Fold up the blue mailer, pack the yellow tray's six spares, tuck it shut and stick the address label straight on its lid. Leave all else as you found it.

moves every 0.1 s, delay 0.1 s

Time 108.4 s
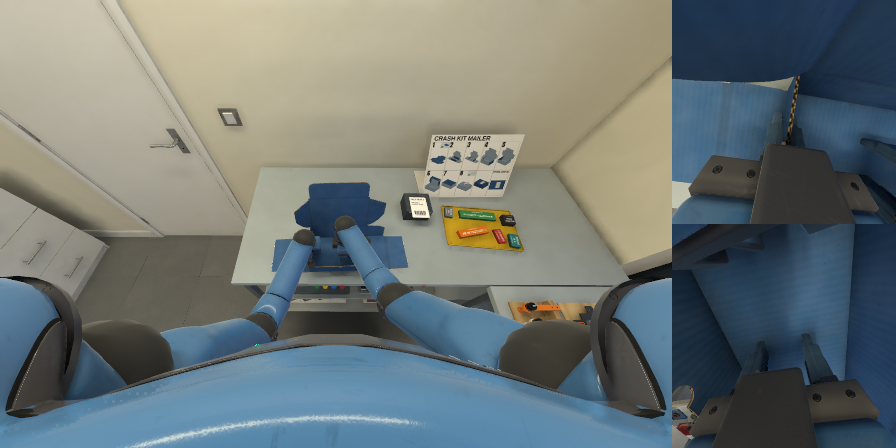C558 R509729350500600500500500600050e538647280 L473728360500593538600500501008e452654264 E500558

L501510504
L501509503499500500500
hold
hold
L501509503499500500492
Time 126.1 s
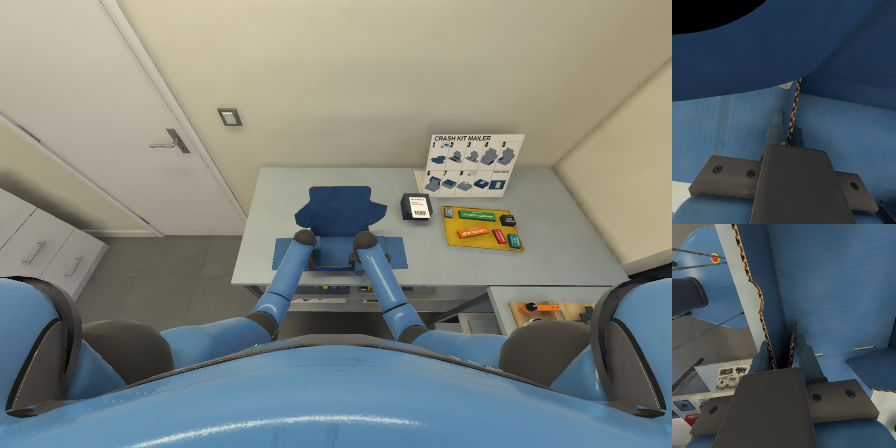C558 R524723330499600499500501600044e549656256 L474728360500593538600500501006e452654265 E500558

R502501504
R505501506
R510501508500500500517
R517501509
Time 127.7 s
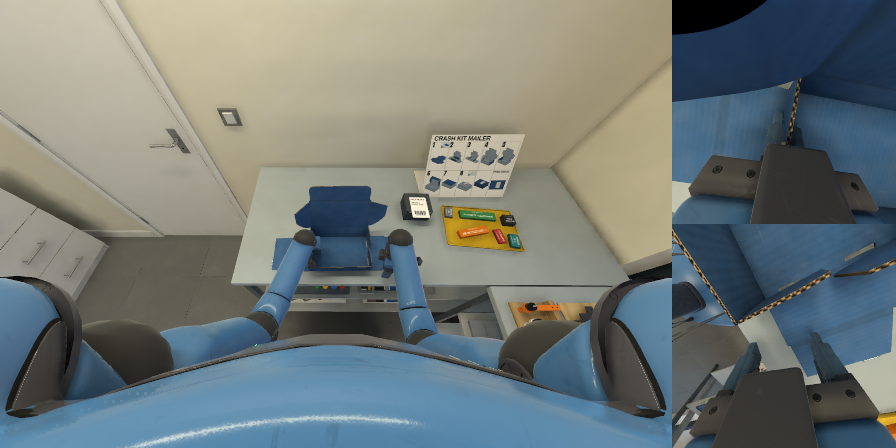C558 R553723333499600499529501596077e554656255 L474728360500593538600500501006e452654265 E500558

R513500510499518500500
R513500510500517500500
R511501511500517500505
R509501511499517500500
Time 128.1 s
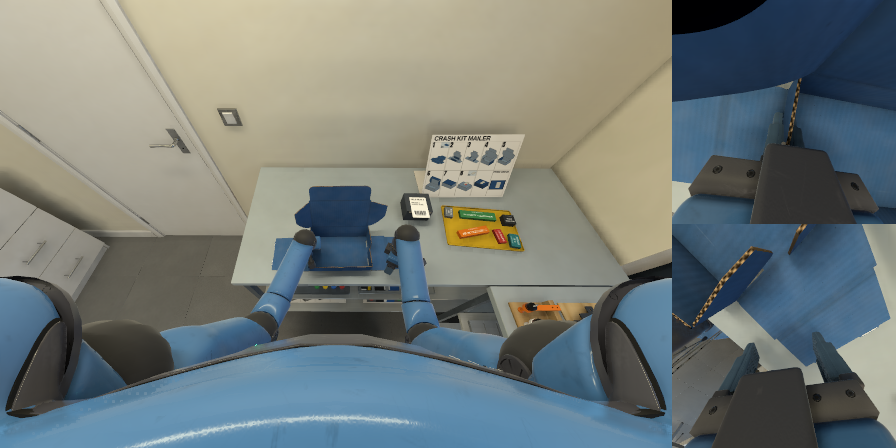C558 R559722336499600499554501584083e555655259 L474728360500593538600500501006e452654265 E500558

R508501511499517500500
R508502512499517500500
R507502512499518501505
R506501512499518501500
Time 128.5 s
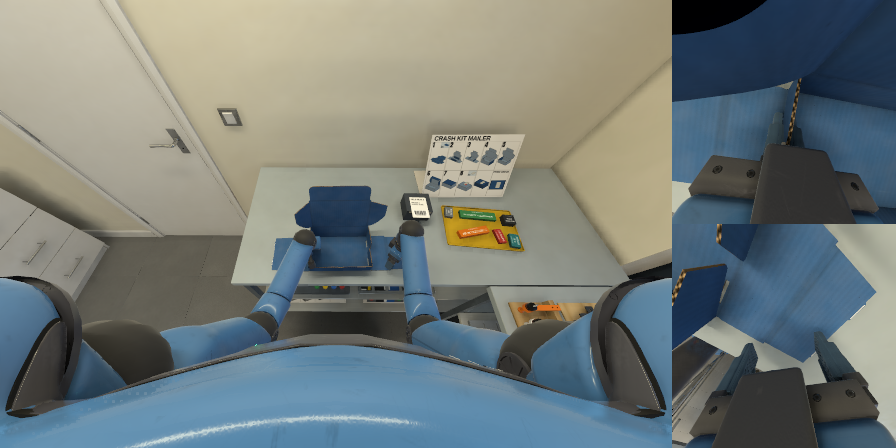C558 R563723341498600498574502567088e556654264 L474728360500593538600500501006e452654265 E500558

R506502512499517501500
R506502513500517501500
R506502512500517501505
R507502512499517501500
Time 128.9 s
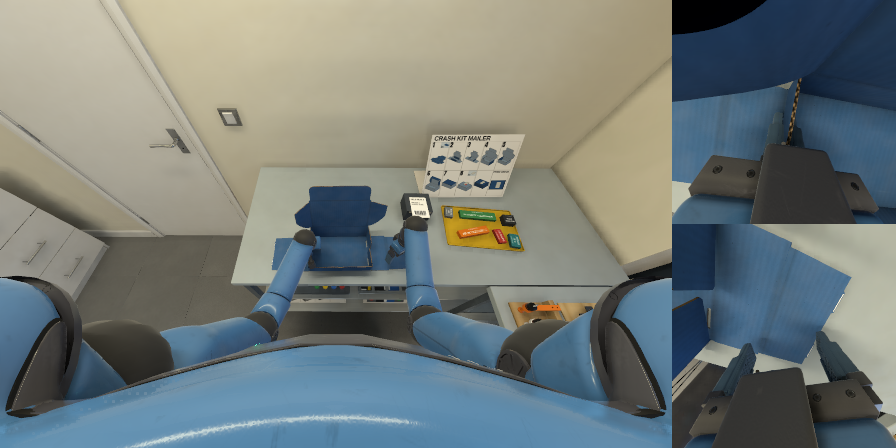C558 R566723345496600499589504544093e557653269 L474728360500593538600500501006e452654265 E500558

R507502513499517501500
R506504514499518500500
R504505514499517500500
R502506515499516501500
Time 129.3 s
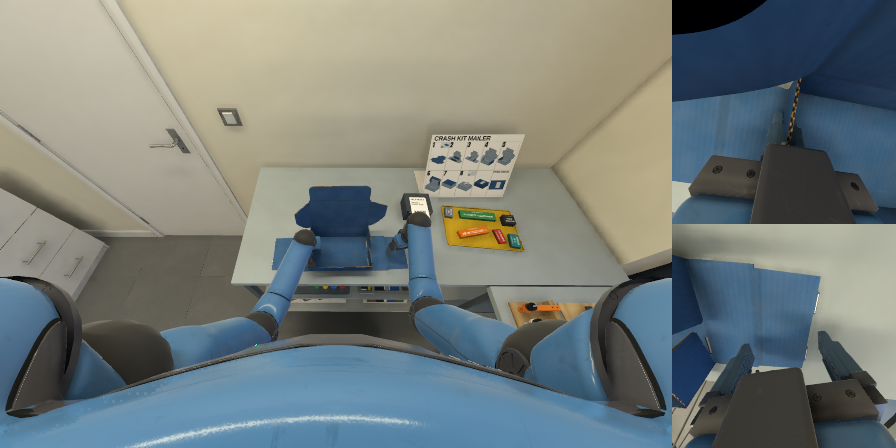C558 R568724350495600499598506519093e559651275 L474728360500593538600500501006e452654265 E500558

R501506513499514501500
R500505510499509500500
R500503506499505500500
R500501504500502500500
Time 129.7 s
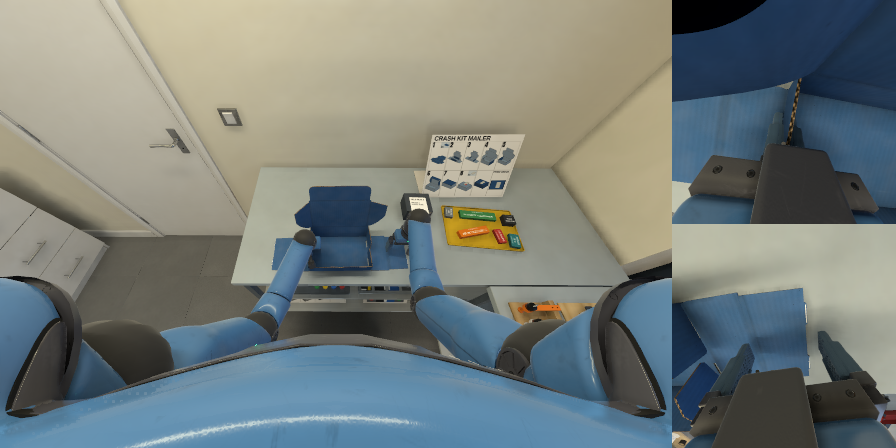C558 R569726354494600498600506501093e560649279 L474728360500593538600500501006e452654265 E500558

hold
hold
hold
R500502502
R499502502
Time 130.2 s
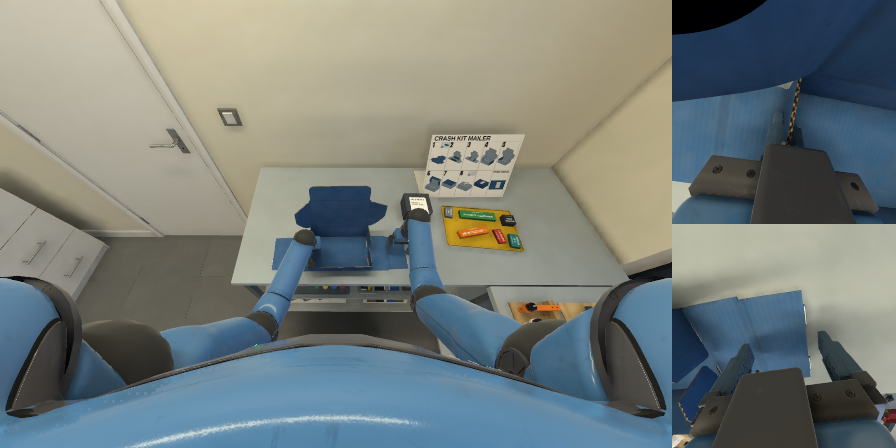C558 R569726354493600499600507500093e560649279 L474728360500593538600500501006e452654265 E500558

R499502502
hold
hold
hold
R499503502
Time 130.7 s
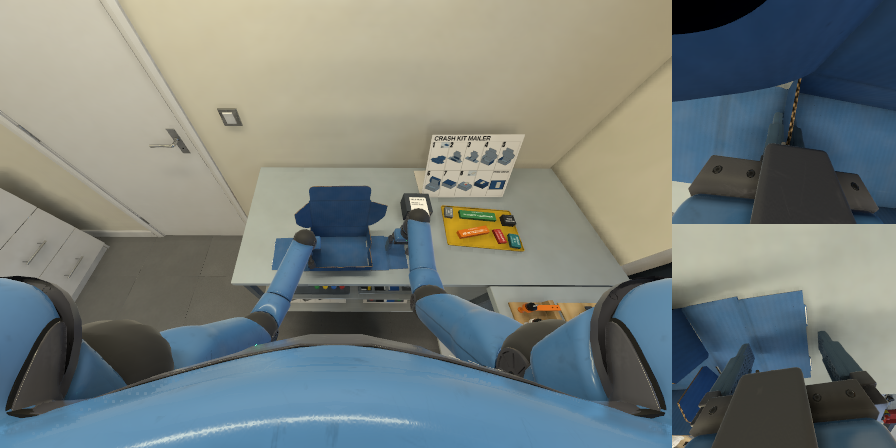C558 R569726354493600499600507500093e560649279 L474728360500593538600500501006e452654265 E500558

R499506502
R498509502
R497510501
R497508501
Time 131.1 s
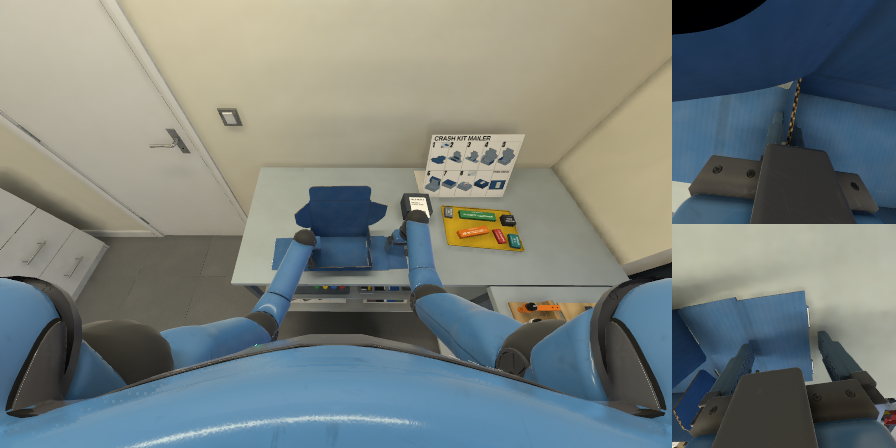C558 R568729354493600499600507500093e560649280 L474728360500593538600500501006e452654265 E500558

R498506502
R497505502
R496505502
R494504501
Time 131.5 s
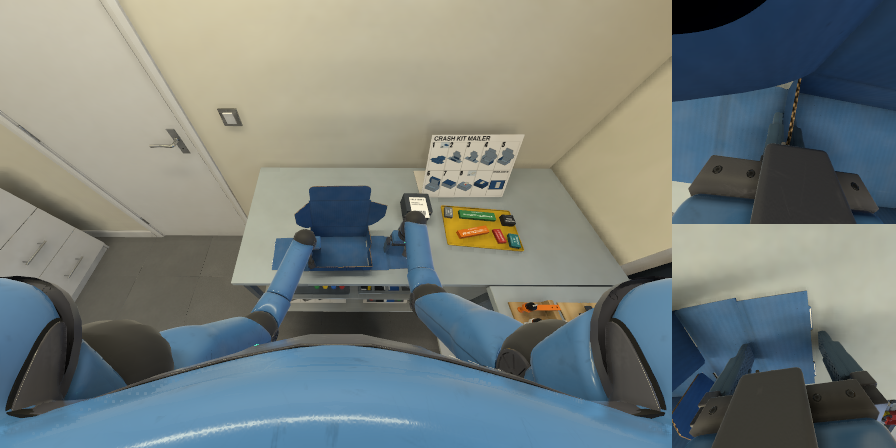C558 R568729355495600499600505500093e559649280 L473728361500593538600500501006e452654265 E500558

R492504501
R492504501
R492504501
R493504501
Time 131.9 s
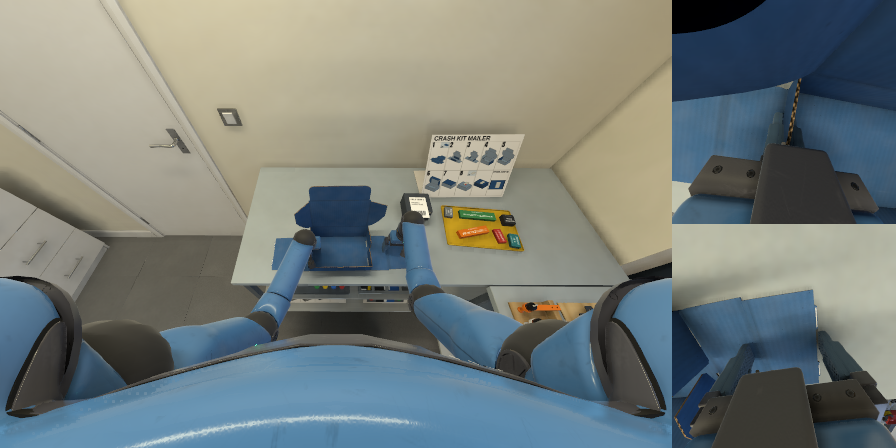C558 R565729355495600499600505500093e558649280 L473728361500593538600500501006e452654265 E500558

R494504501
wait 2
R494503501
R494501501
R494498501
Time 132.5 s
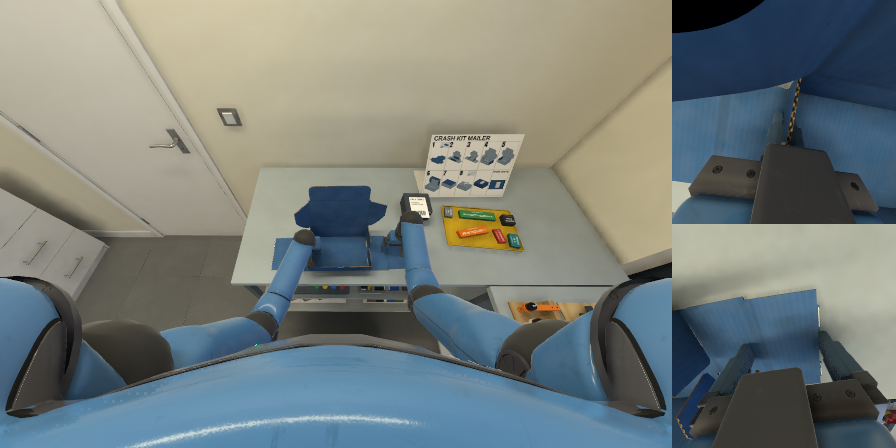C558 R565729354496600499600504500094e558649279 L473728361500593538600500501006e451654265 E500558

R494495501
R493493501
R493493502
R492493502499500503500
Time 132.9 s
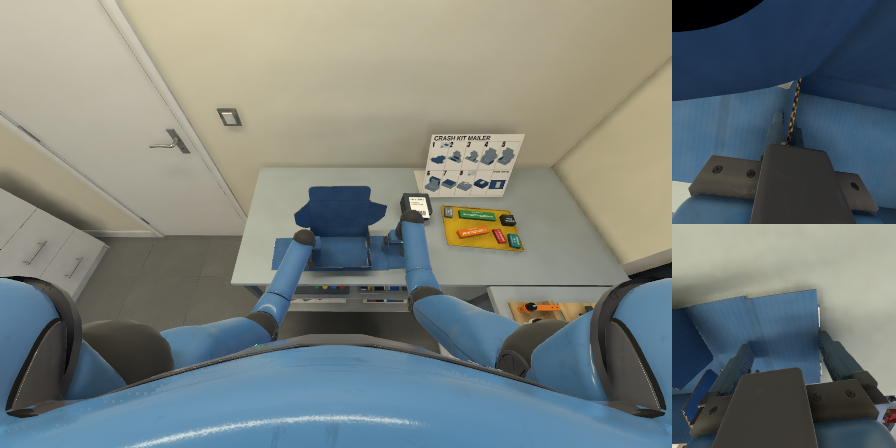C558 R565727354495600499600505500094e557649278 L473728361499593538600500501006e451654265 E500558

R492493503500500504500
R492494503500500505500
R491494502499499505500
R490494502499499505500
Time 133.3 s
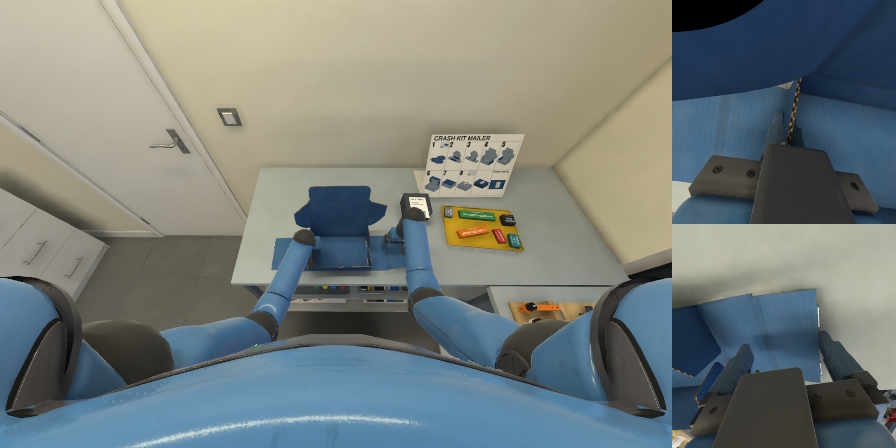C558 R564723354493600499600507500094e558650278 L473728361499593538600500501006e451654265 E500558

R489494502500500506500
R489495502500500507500
R489497502499499507500
R489499502499499507500
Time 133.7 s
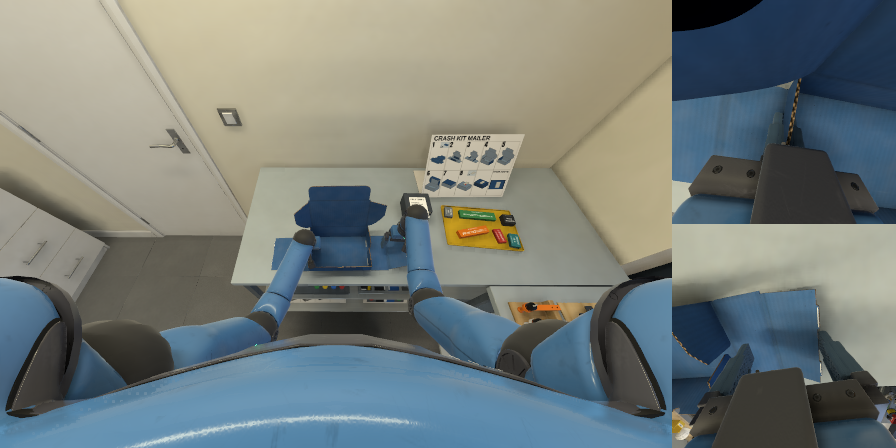C558 R562719355488599499599512499094e558650278 L473728361499593538600500501006e451654265 E500558

R490501502
hold
hold
R492503502500499506500
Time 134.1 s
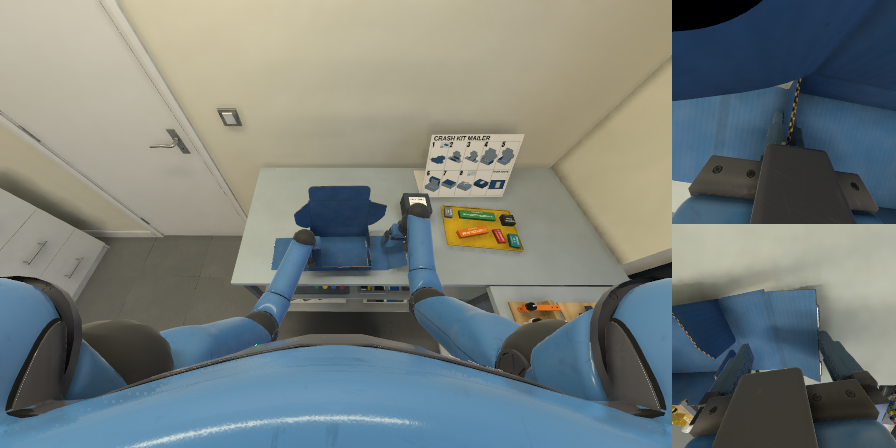C558 R562718355486599499599514499094e558650278 L473728361499593538600500501006e451654265 E500558

R491502502500499508500
R492500502500499510500
R492498502499499513500
R491496502499500514500
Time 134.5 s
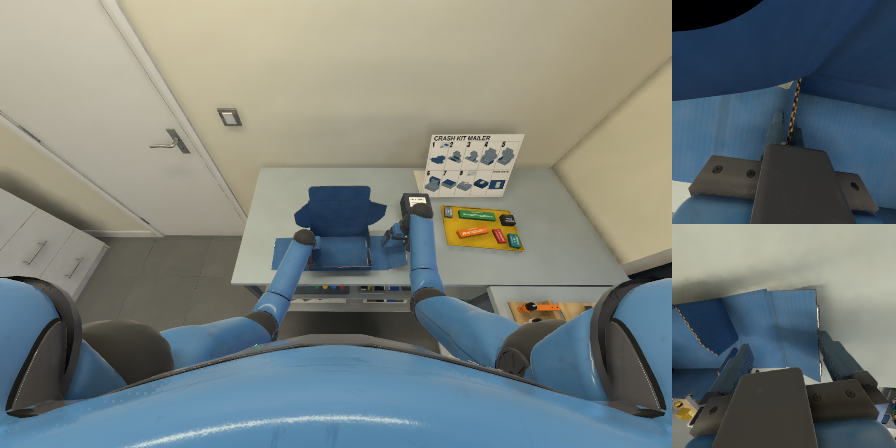C558 R562716355479598499598521500094e560649278 L473728361499593538600500501006e451654265 E500558

R490495502500500514500
R488494502500499514500
R486493502499499515500
R484491502499499515500
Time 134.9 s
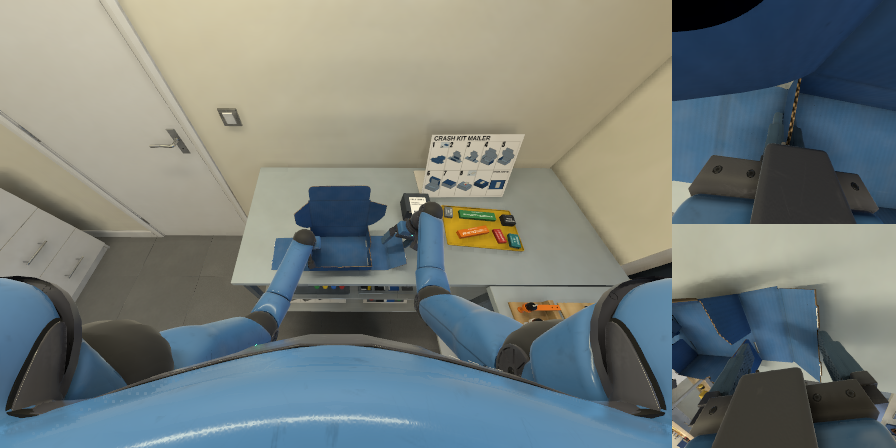C558 R560712355463593499593537499094e563649279 L473728361499593538600500501006e452654265 E500558

R483491502500499515500
R481491502500499514500
R481490502500500514495
R482490502499500514500
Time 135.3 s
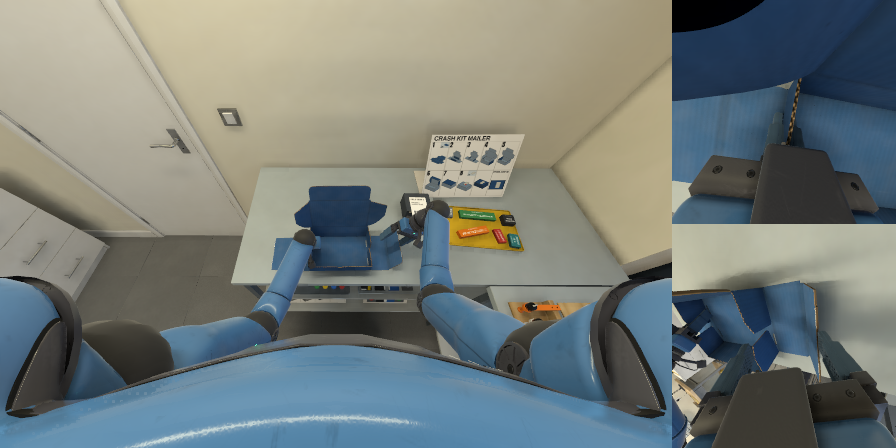C558 R555706355448585499585552499093e564648280 L473728361500593538600500501006e452654265 E500558

R484490502499499514491
R485489502500499514500
R485488502500500513484
R483489502500500512500
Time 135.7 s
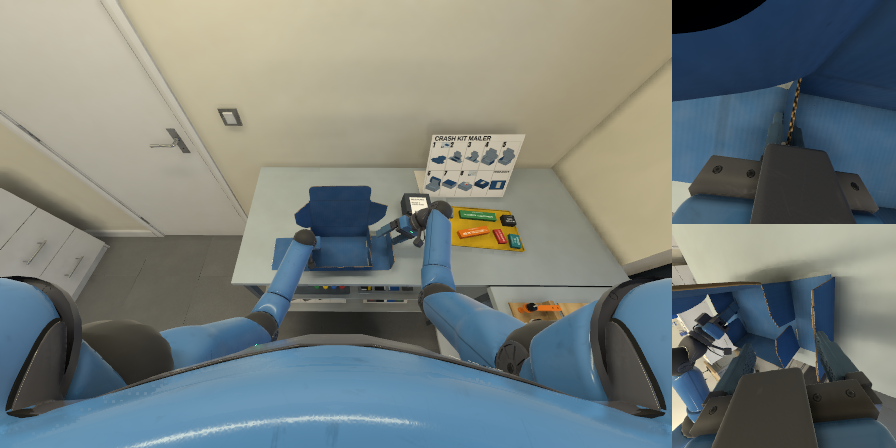C558 R549701354433574499574567499077e565648280 L473728360500593538600500501006e452654265 E500558

R482491502500500511494
R481493502499500511500
R480494502499500511494
R479495502500500510500
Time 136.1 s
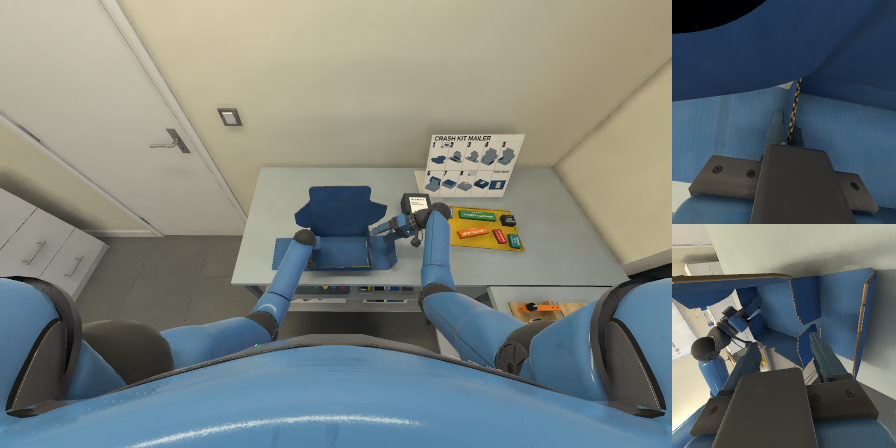C558 R541696354421562499562579499065e564648280 L474728361500593538600500501006e452654265 E500558

R478497502500500508496
R478499502499500507500
R480501502499500505500
R486502501500500503500
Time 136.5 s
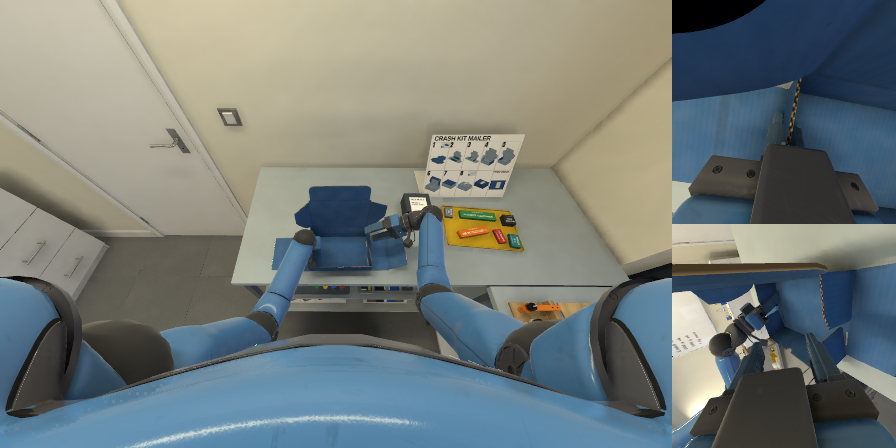C558 R531695354414552499552586499061e562648280 L474728361500593538600500501006e452654265 E500558

R491502501500500502500
R496502502
hold
hold
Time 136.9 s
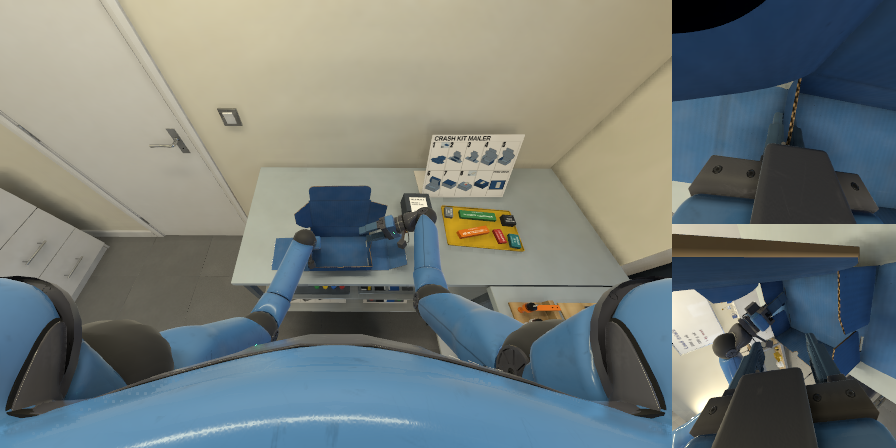C558 R528695354413550499550587499061e562649279 L473728361500593538600500501006e452654265 E500558

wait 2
R505502502500501500497
R510503501501502500488
R517504501502504500500
R523505501503505499481
